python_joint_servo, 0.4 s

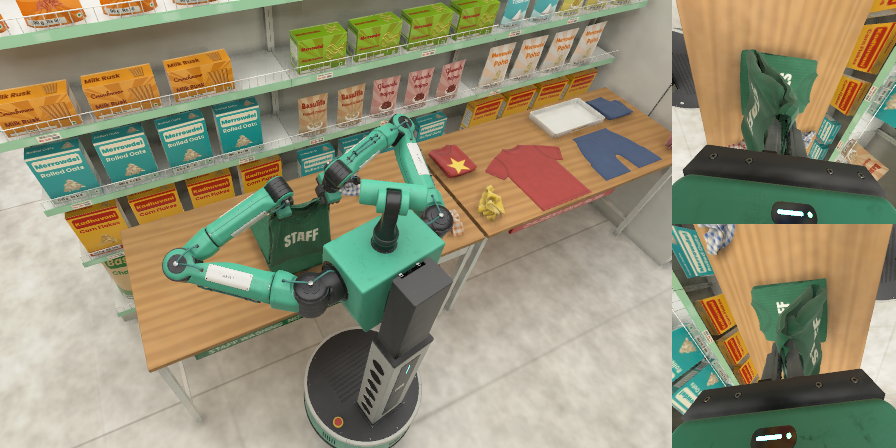R joints 105 22 -77 128 90 -100 24, 416 -17 1180, 38 5 -93, -92 15 -37, 8. L joints 91 45 -62 134 -90 100 167, 443 143 1181, 34 -16 -93, 92 -15 37, 8. Torso joints 671. Base. Camera -471 596 2359, 50 -39 -77, -57 -82 4
right.servo_j([1.827, 0.381, -1.346, 2.240, 1.568, -1.740, 0.427])
right.gripper.move(0.008)
left.servo_j([1.583, 0.790, -1.080, 2.340, -1.568, 1.749, 2.908])
left.gripper.move(0.008)
torso.move(0.671)
base.move(0.000, 0.000, 0.000)

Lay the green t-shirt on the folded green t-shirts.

right.servo_j([1.755, 0.377, -1.379, 2.271, 1.559, -1.703, 0.466])
right.gripper.move(0.007)
left.servo_j([1.515, 0.801, -1.113, 2.374, -1.567, 1.733, 2.936])
left.gripper.move(0.004)
